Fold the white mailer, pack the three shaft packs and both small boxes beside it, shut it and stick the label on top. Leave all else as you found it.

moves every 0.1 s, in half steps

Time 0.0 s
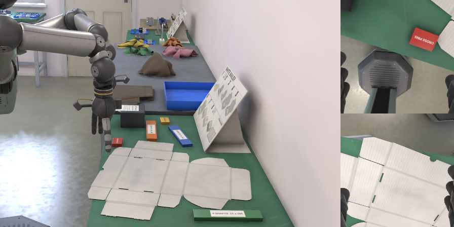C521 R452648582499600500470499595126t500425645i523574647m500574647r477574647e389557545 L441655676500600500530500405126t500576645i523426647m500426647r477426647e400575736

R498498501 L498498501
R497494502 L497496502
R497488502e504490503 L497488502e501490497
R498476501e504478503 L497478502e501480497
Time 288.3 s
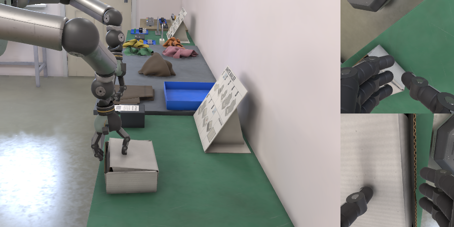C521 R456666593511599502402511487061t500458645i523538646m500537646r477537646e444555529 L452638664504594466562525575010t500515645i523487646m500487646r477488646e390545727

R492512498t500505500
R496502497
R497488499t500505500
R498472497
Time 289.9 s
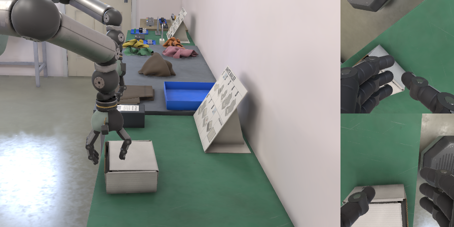C521 R461644541502600500401502486059t500461645i523538646m500538646r477538647e429536483 L452638664504594466562525575010t500515645i523487646m500487646r477488646e390545727

R506484428
R504488454499500503500e483486482
R502494478e495490496 L498498501e505498497
hold
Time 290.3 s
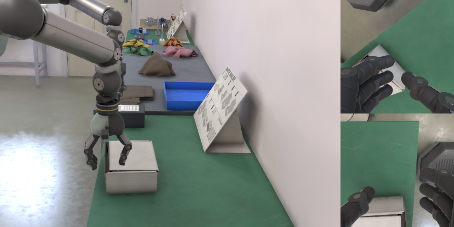C521 R462642529500600500401500487059t500461645i523538646m500538646r477538647e424534476 L451638664504594466562525575010t500515645i523487646m500487646r477488646e390545728

hold
hold
hold
hold
R498498501
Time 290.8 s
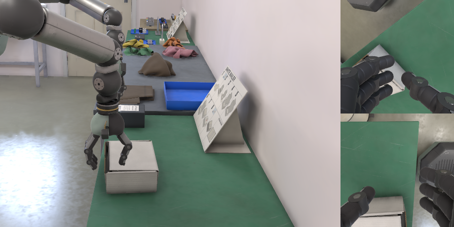C521 R462642529500600500401500487059t500461645i523538646m500538646r477538647e424534477 L452638664504594466562525575010t500515645i523487646m500487646r477488646e391545727

hold
R498498501
hold
hold
L494498510504486503500t500502500i500497500m500497500r500497500
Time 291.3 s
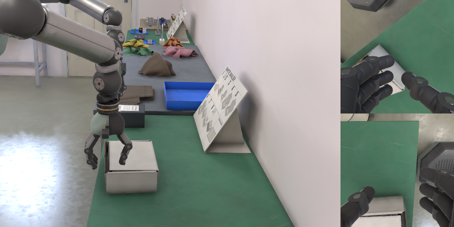C521 R462642530500600500401500487059t500461645i523538646m500538646r477538647e424534477 L452638664504594466560525576010t500515645i523487646m500487646r477488646e391545727

L490498526508470507500t500506500i500494500m500494500r500494500
L483498546513448511500t500509500i500491500m500491500r500490500
L478498567519426514500t500511500i500489500m500489500r500489500
L475496578521414518500t500509500r500491500
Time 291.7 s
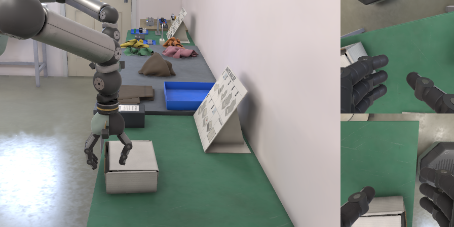C521 R462642530500600500401500487059t500461645i523538646m500538646r477538647e424534477 L448638676508598480519518596028t500523645i523478646m500478646r477478646e386544730

L476496580521410518500
L475500583516406516500e482494508
L475502583508408509500e467492514
L475502585501408497500
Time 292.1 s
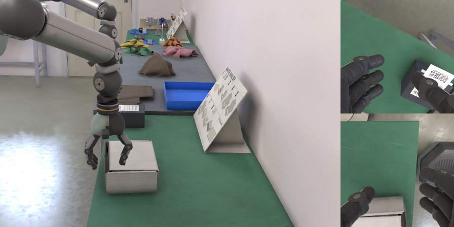C521 R462642530500600500401500487059t500461645i523538646m500538646r477538647e424534477 L444638695507600494451509587035t500527645i523474646m500474646r477474646e379543732

L471504583495408487500
L470506581488408479500
L470508581484410472500
L473508579482414469500
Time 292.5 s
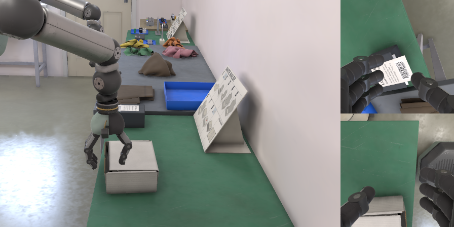C521 R462641530500600500401500487059t500461645i523538646m500538646r477538647e424534477 L438640713528596496410527534036t500528645i523474646m500474646r477474646e355545737

L476508571483420470500
L483504551490440478500
L489502529494462485500
L493500513496482493500
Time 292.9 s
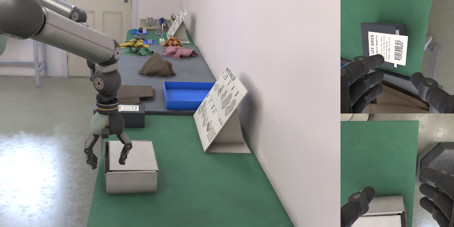C521 R462641530500600500401500487059t500461645i523538646m500538646r477538647e424534477 L435641723541591502409541495036t500528645i523474646m500474646r477474646e339545737

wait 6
L497498499
hold
hold
hold
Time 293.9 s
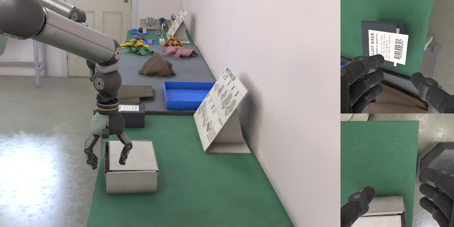C521 R462642530500600500401500487059t500461645i523538646m500538646r477538647e424534477 L435641724542591502409542495036t500528645i523474646m500474646r477474646e338544737

L494512494500500488500
L491526491502500476500
Re503500501 L486536492502500467500e459508493
L485544494502500462500e468510493
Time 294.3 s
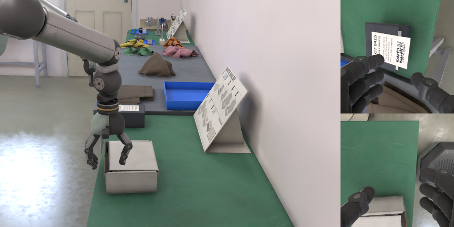C521 R462642530500600500401500487059t500461645i523538646m500538646r477538647e424534477 L434646723554584503416554495036t500528645i523474646m500474646r477474646e332545736

L488544500503498460500
L488548500504498459500
R500500500 L491542500504500461500
L489540501505500463500
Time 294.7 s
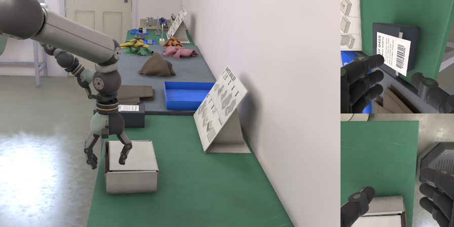C521 R462641530500600500401500487059t500461645i523538646m500538646r477538647e424534477 L433656723576565505435576495036t500528645i523474646m500474646r477474646e337547737

L489540501505500463500
L491540500505500465500
L501540497504502466500
L512540493502500467500e575612462
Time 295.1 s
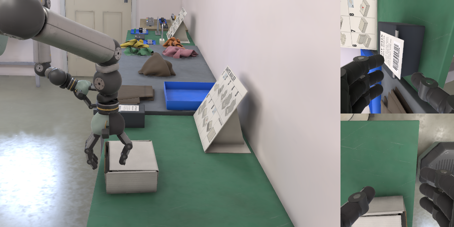C521 R462642530500600500401500487059t500461645i523538646m500538646r477538647e424534477 L433665724590544506456590498036t500528645i523474646m500474646r477474646e362562735

L523528492501500477500e533584470
L530514497e508538486
L537504500e503510496
L537504500e499506498
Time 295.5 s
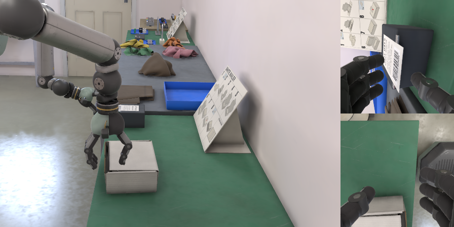C521 R462642530500600500401500487059t500461645i523538646m500538646r477538647e424534477 L439669723594534506466594498036t500528645i523474646m500474646r477474646e366573731

L528502500e497504499
L516500500e497502499
L507498501
hold
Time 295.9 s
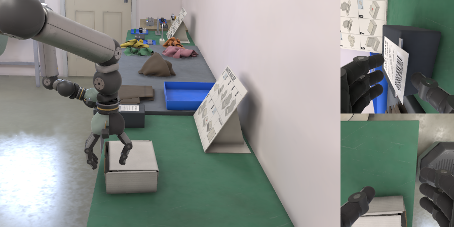C521 R462642530500600500401500487059t500461645i523538646m500538646r477538647e424534477 L444669724594535506465594498036t500528645i523474646m500474646r477474646e365573731

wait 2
Lt500497500i500502500m500503500r500503500
Lt500496500i500504500m500505500r500505500
Lt500496500i500504500
L499498498499500498500t500496500i500504500m500505500r500505500
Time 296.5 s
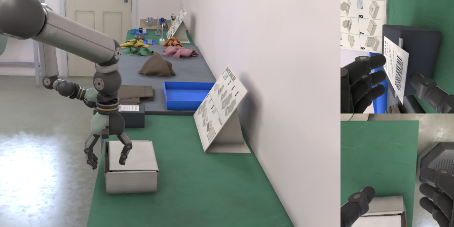C521 R462642530500600500401500487059t500461645i523538646m500538646r477538647e424534477 L444669724594535506465594498029t500525645i523477646m500478646r477478646e365573731

Lt500496500i500504500m500505500r500505500
Lt500496500i500504500m500505500r500505500
Lt500496500i500504500m500505500r500505500
Lt500496500i500504500m500505500r500505500
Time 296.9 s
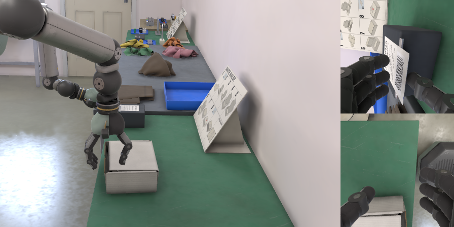C521 R462642530500600500401500487059t500461645i523538646m500538646r477538647e424534477 L444669724594534506466594498020t500521645i523481646m500483646r477483646e365573730

Lt500496500i500504500m500505500r500505500
Lt500496500i500504500m500505500r500505500
Lt500496500i500504500m500505500r500505500
Lt500496500i500504500m500505500r500505500
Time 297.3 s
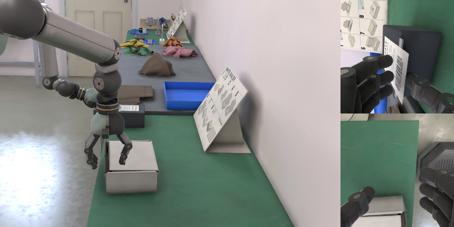C521 R462642530500600500401500487059t500461645i523538646m500538646r477538647e424534477 L444669724594534506466594498010t500517645i523486646m500489647r477488647e365573730

Lt500496500i500504500m500505500r500505500
Lt500496500i500504500m500505500r500505500
Lt500496500i500504500m500505500r500505500
Lt500496500i500504500
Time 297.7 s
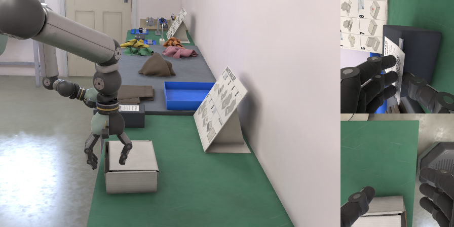C521 R462642530500600500401500487059t500461645i523538646m500538646r477538647e424534477 L444669723594534506466594498001t500512645i523490646m500494647r477494647e365573730

Lt500496500i500504500
Lt500501500i500504500m500500499r500500499
Lt500497499i500501500m500503499r500503499
Lt500487494i500505497m500508496r500508496
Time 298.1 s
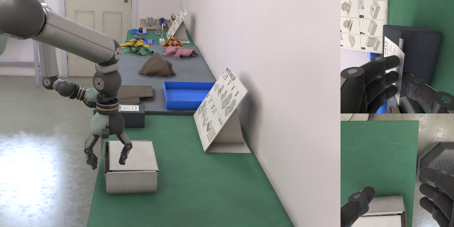C521 R462642530500600500401500487059t500461645i523538646m500538646r477538647e424534477 L444669723594534506466594498000t500512645i523494646m500495647r477495647e365573730

Lt500478488i500509495m500513494r500513494
Lt500476486i500510494m500514493r500514493
Li500510495m500515493
L495498498t500478487r500514493
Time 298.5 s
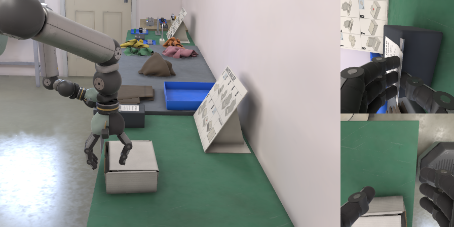C521 R462642530500600500401500487059t500461645i523538646m500538646r477538647e424534477 L445669724594534506466594498000t500509644i523496645m500496646r477496646e365573730

L489496497i500509496
L482492496e481492506
L470488496t500479488m500516493r500513494e471488509
L465482499m500516492e469484510
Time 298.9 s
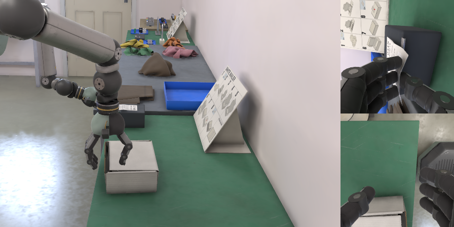C521 R462642530500600500401500487059t500461645i523538646m500538646r477538647e424534477 L442667723594534506466594498000t500508643i523497644m500495647r477498645e362572732

L467480498e471482509
L469474497t500485491m500520489r500504498e475478509
L464470497500500500500t500488492m500522488
L457466497
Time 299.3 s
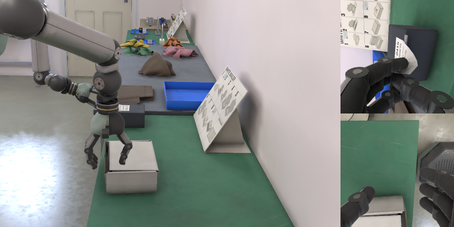C521 R462642530500600500401500487059t500461645i523538646m500538646r477538647e424534477 L434663723594535506466594498000t500501640i523504641m500492648r477509640e356567734

L453460494t500489494i500502500m500525487r500501500
L454452496
L461444496
L472434495
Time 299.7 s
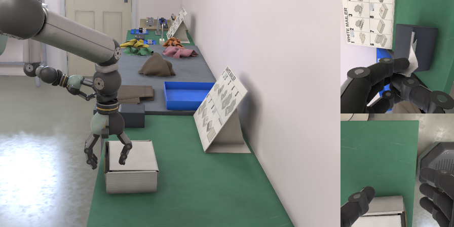C521 R462642530500600500401500487059t500461645i523538646m500538646r477538647e424534477 L425653722594535506465594498000t500502641i523506641m500492648r477509640e349558736

L485426490500500500500
L501432474t500489495m500526486r500501500
L518452446499500503500
L531474421500498504500
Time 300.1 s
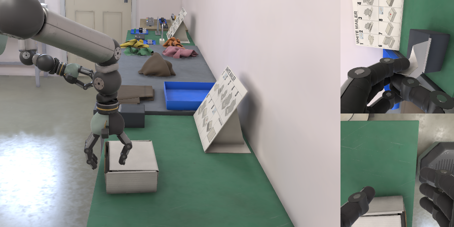C521 R462642530500600500401500487059t500461645i523538646m500538646r477538647e424534477 L425639716593536506464593498000t500501641i523506641m500492648r477510640e342547737

L541488401500498504500m500528485
L547496391498500505500
L546498389499500507500
L546498389499498507500
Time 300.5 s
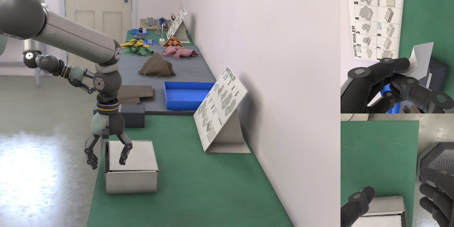C521 R462642530500600500401500487059t500461645i523538646m500538646r477538647e424534477 L435638694591540507460592497000t500501641i523506641m500492649r477510640e350557736

L546498389499498507500
L547498387499498507500t500489495i500501500m500529484r500501500
L547498387499498507500
L547498387498500505500e562608438
